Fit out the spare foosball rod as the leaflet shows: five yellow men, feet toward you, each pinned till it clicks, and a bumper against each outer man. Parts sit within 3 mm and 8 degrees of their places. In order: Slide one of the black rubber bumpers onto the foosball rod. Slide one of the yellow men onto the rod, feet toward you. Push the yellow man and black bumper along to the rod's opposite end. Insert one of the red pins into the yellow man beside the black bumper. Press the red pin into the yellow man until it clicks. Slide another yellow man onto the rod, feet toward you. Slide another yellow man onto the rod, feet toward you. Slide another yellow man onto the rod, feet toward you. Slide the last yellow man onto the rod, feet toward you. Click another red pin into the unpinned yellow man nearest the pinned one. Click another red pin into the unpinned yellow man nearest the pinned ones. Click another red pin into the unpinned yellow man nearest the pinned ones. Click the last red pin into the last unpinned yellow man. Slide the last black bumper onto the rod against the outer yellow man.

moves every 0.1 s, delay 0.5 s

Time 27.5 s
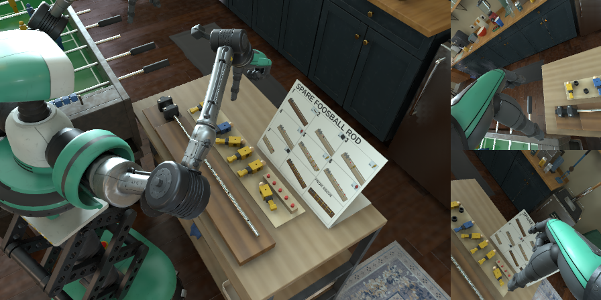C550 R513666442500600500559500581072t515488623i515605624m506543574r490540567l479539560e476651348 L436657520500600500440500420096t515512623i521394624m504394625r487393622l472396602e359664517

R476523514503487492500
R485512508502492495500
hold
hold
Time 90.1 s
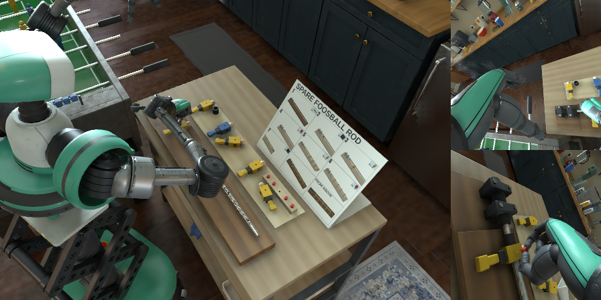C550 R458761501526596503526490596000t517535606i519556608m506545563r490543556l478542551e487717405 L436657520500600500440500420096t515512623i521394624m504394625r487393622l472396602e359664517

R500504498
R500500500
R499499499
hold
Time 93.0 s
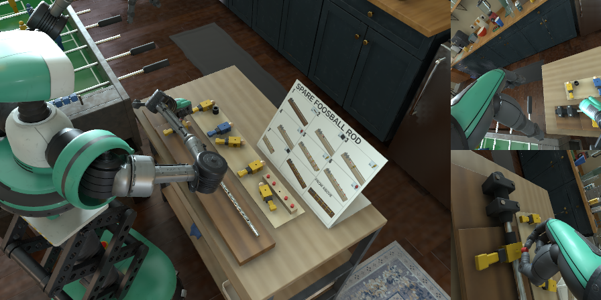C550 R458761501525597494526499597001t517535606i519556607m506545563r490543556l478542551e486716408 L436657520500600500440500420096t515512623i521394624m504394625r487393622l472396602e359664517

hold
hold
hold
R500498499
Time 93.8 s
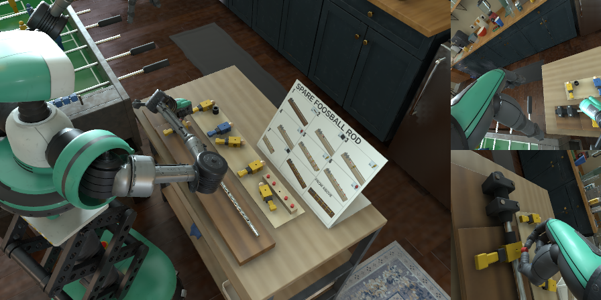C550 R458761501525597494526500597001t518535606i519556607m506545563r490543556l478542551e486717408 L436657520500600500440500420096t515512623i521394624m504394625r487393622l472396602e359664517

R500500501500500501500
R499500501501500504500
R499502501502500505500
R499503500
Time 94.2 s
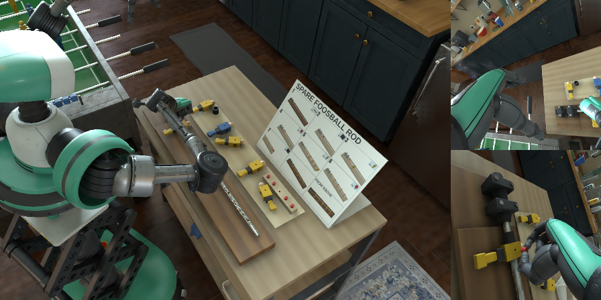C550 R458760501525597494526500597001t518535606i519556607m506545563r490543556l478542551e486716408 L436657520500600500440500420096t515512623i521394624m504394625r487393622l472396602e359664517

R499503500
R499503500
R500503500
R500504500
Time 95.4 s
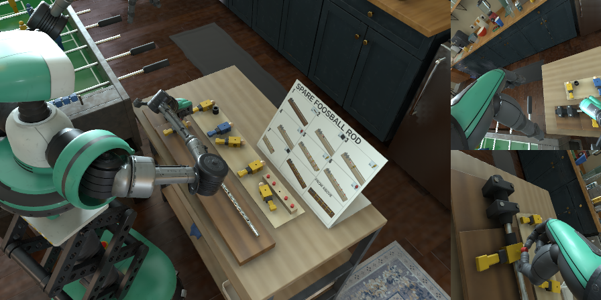C550 R458761501520598495526499596001t518535606i519556607m506545563r490543556l478542551e486717406 L436657520500600500440500420096t515512623i521394624m504394625r487393622l472396602e359664517

R500495500
hold
R500499500
hold
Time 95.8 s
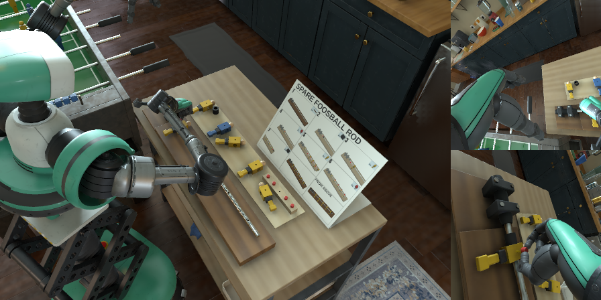C550 R458760501520598495526499597001t518535606i519556607m506545563r490543556l478542551e486717407 L436657520500600500440500420096t515512623i521394624m504394625r487393622l472396602e359664517

R500500500500500499500
R500499500500500494500
R500499500499500490500
R500500500499500493500
R500502500
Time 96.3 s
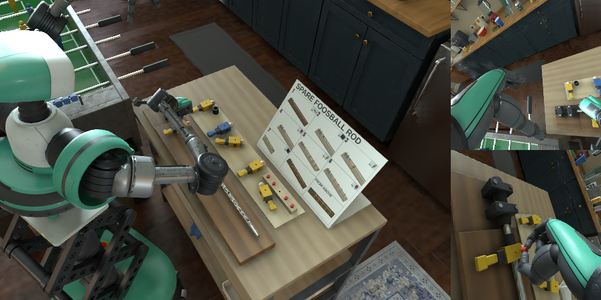C550 R458759501520598495526499597001t518535606i519556607m506545563r490543556l478542551e487717407 L436657520500600500440500420096t515512623i521394624m504394625r487393622l472396602e359664517

R500503499
R500503499
R500502500
hold
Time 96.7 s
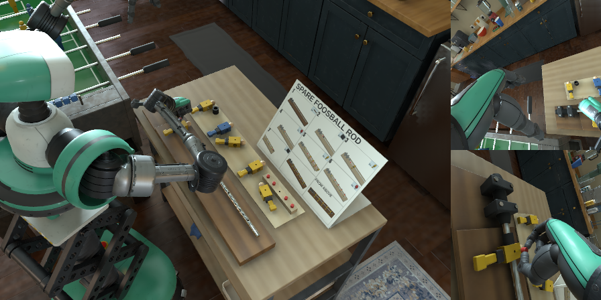C550 R458759501530595494526498597001t518535606i519556607m506545563r490543556l478542551e486717409 L436657520500600500440500420096t515512623i521394624m504394625r487393622l472396602e359664517

R500501500
R500502500
hold
hold
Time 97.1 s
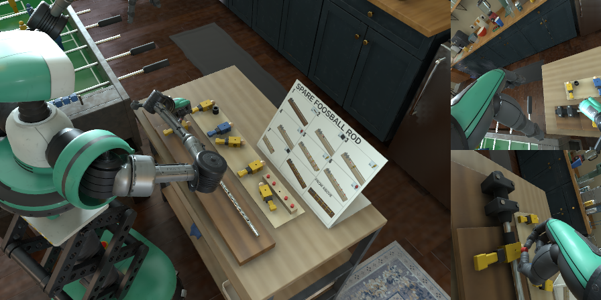C550 R458760501530595494526498597001t518535606i519556607m506545563r490543556l478542551e486717409 L436657520500600500440500420096t515512623i521394624m504394625r487393622l472396602e359664517

hold
hold
hold
R500500499
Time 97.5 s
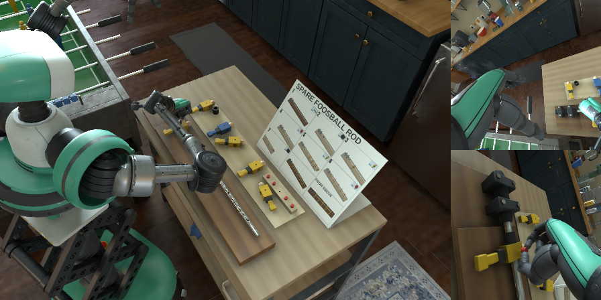C550 R458761501530595494526498597001t518535606i519556607m506545563r490543556l478542551e485717409 L436657520500600500440500420096t515512623i521394624m504394625r487393622l472396602e359664517

hold
R500501499
R500502499
R500502499
R500503499
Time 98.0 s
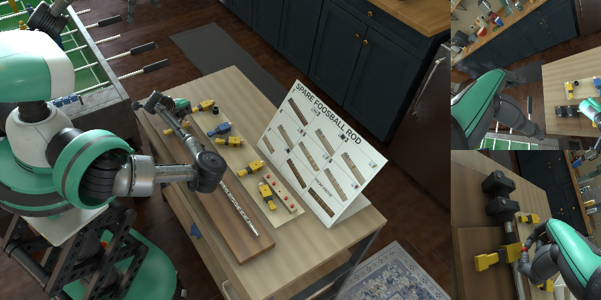C550 R458761501530595494526498597001t518535606i519556607m506545563r490543556l478542551e485717409 L436657520500600500440500420096t515512623i521394624m504394625r487393622l472396602e359664517

R500503499
R500503499
R500503499
hold
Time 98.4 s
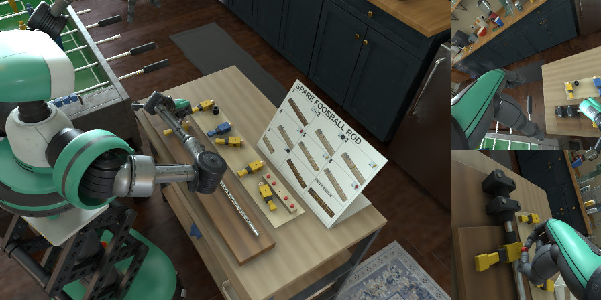C550 R458762501530595495526497597001t518535606i519556607m506545563r490543556l478542551e486717408 L436657520500600500440500420096t515512623i521394624m504394625r487393622l472396602e359664517

hold
Rt500510495i502490494
hold
R499502499
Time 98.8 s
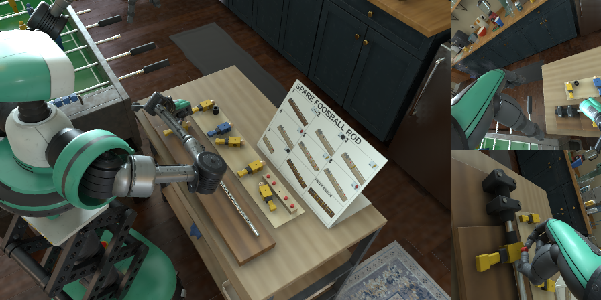C550 R458762501530595495526497597001t518535606i519556607m506545563r490543556l478542551e485718408 L436657520500600500440500420096t515512623i521394624m504394625r487393622l472396602e359664517

R499504499
R500506499
R500507499
R500507499
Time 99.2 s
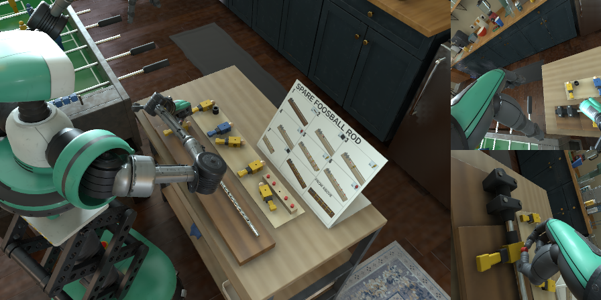C550 R458763501530595495526497596001t518535606i519556607m506545563r490543556l478542551e485718408 L436657520500600500440500420096t515512623i521394624m504394625r487393622l472396602e359664517

R500508499
R500509499
R500510499
R500508499
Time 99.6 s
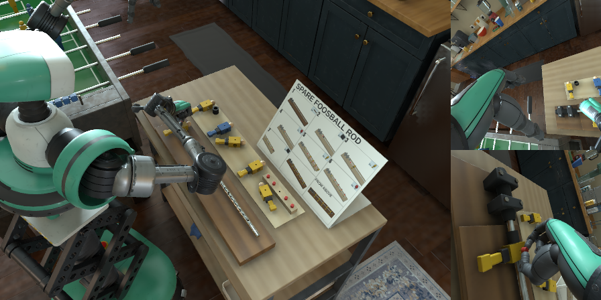C550 R458764501530595495526497596000t517535606i519556607m506545563r490543556l478542551e485718408 L436657520500600500440500420096t515512623i521394624m504394625r487393622l472396602e359664517

hold
hold
R499508499
R499509499
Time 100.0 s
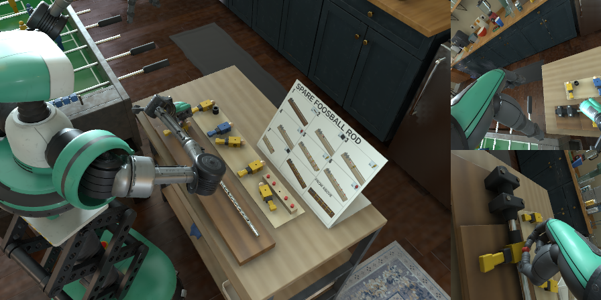C550 R458765501530595495526497596000t517535605i519556606m506545563r490543556l478542551e485719408 L436657519500600500440500420096t515512623i521394624m504394625r487393622l472396602e359664517

R499510499
hold
R499511499
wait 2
R500501501500500500500
hold
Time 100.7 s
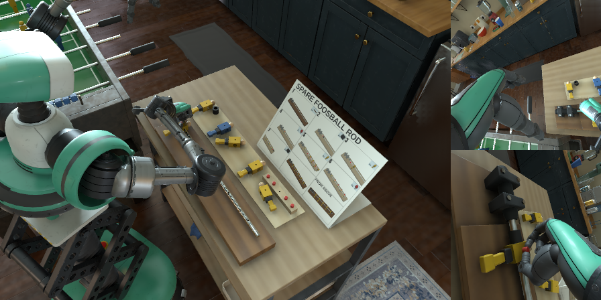C550 R458765501530595496526496596000t517535605i519556606m506545563r490543556l478542551e485719408 L436656519500600500440501420096t515512623i521394624m504394625r487393622l472396602e359664517

hold
hold
R500500500500500500500
hold
hold
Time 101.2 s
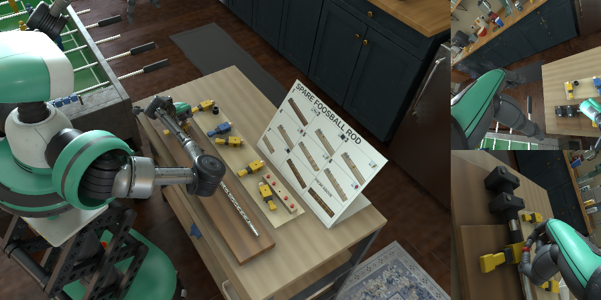C550 R458765501529596497526495596000t516535605i519556607m506545563r490543556l478542551e485719407 L436657519500600500440500420096t515512623i521394624m504394625r487393622l472396602e359664517

hold
hold
R500500500
hold
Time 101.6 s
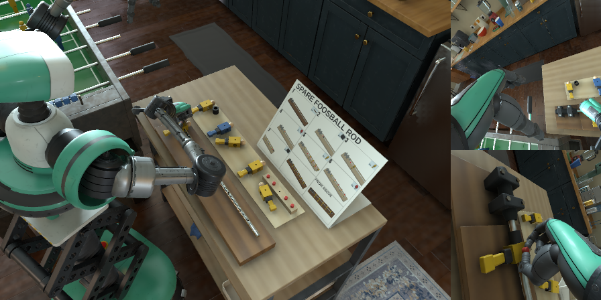C550 R458765501529596497526495596000t516535605i519556607m506545563r490543556l478542551e485719407 L436657519500600500440500420096t515512623i521394624m504394625r487393622l472396602e359664517

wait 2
R500502500t501506497i501494497
R500507499499500500500t500501500i500499500
R500511498498500499500t500499500i500501500
Rt500498500i500501500
Rt501497501i500502501
Rt501496502i500503502
Rt501492503i499509503m500499503r500498502l500499502
Rt502491504i498511504m500499507r500499504l501498503
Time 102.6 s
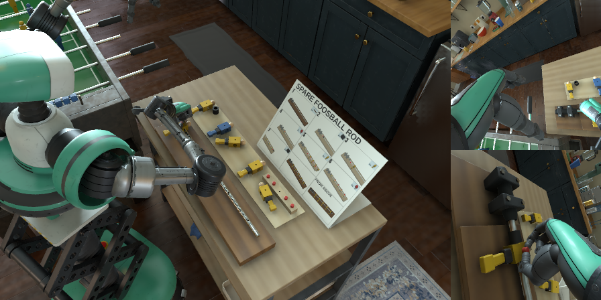C550 R458765501530595496526495596001t516535605i519557606m506545563r490543556l478542551e485720408 L435656519500600500440501420096t515512623i521394624m504394625r487393622l472396602e359664517

Rt502490504i498512504m500498507r500498507l501498506
R500509498498500500500t503490504i498510504m500500506l500500504
Rt503492504m500501505r500499506l500499505
R501509498t502498502i500501502
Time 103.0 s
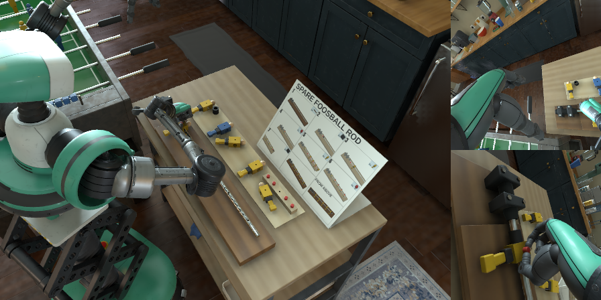C550 R458766501530595496526495596003t516534604i519558604m506545563r490543556l478542551e485720408 L436657519500600500440500420096t515512623i521394624m504394625r487393622l472396602e359664517

R501508499t502504501i501495500m500500499r499500500l501500500
R501504499t502508499i501491498m500500497r500500497l501500497
R501498499499500500500t502509498i501490497m500500497
R500489500499500500500t502506499i501495499m500500497r500500497l501500497
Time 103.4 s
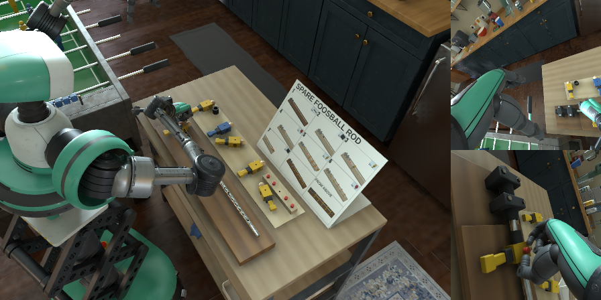C550 R458766501530595496526496596012t516528604i518566606m506543572r490541564l478540558e485720408 L435657519500600500440500420096t515512623i521394624m504394625r487393622l472396602e359664517

R498482500499500500500t501501501i500498501m500500497r500500497
R497483500499500500500t500496502i499503503m500500497l501501498
R498489500i499506503m500500503r500500503l500500502
R499495500499501500500t499493502i499508502m500500503
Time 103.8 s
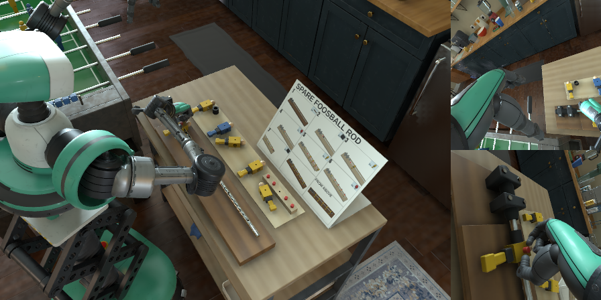C550 R458766501530595494526497596004t517533604i518560605m506544571r490540563l479539557e485720408 L436657519500600500440500420096t515512623i521394624m504394625r487393622l472396602e359664517

Rm500500506
Rr500500502l500500502
Rr500500502
Rt500505500i500495500r500500502l500500502
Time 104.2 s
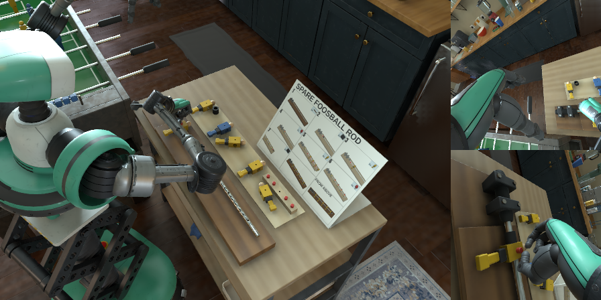C550 R458760501530595493526499596003t518533605i518559606m507544568r490540560l479540555e485718409 L436656519500600500440500420096t515512623i521394624m504394625r487393622l472396602e359664517

hold
Ri500495500
Ri500495500
Rt500501500i500495500
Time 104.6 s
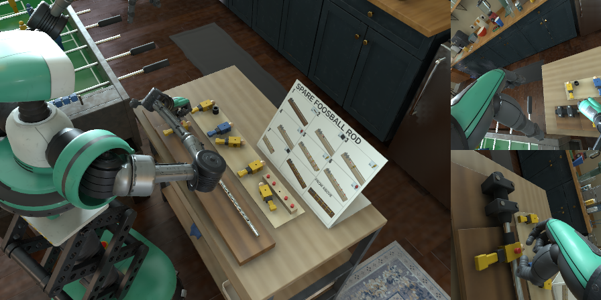C550 R458759501530595492527499596012t517528606i518566608m507543574r490540564l479539558e485718410 L436657520500600500440500420096t515512623i521394624m504394625r487393622l472396602e359664517

Rt500502500i500495500
Rt500503500i501495500
Rt500503500i501495500
Rt500503500i500495500
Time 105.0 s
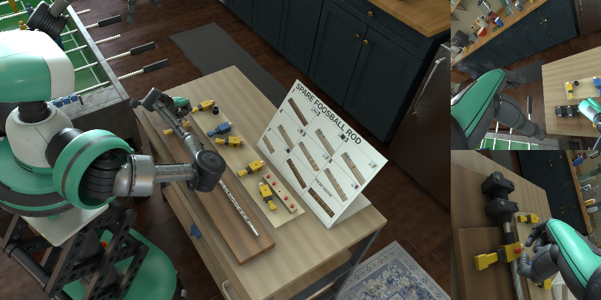C550 R458759501530595492527499596005t517533607i518561608m507543574r490540566l479539559e485718410 L436657520500600500440500420096t515512623i521394624m504394625r487393622l472396602e359664517

Rt500503500
Rt500503500
Rt500504499i500499499
Rt500505499
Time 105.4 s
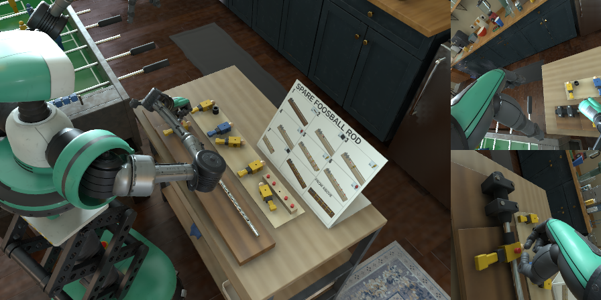C550 R458759501530595492527499596000t517535607i519555608m507543574r490540566l479539559e485718410 L436657520500600500440500420096t515512623i521394624m504394625r487393622l472396602e359664517

Rt501502498i501497498
Rt502507496i502492495m500500498r500500498l500500498
R500501500t502512492i503487491m500500497r500500497l501500497
R500503500t502515491i503486490m500500497r500500497
R500505500m500500497r500500497l501501497
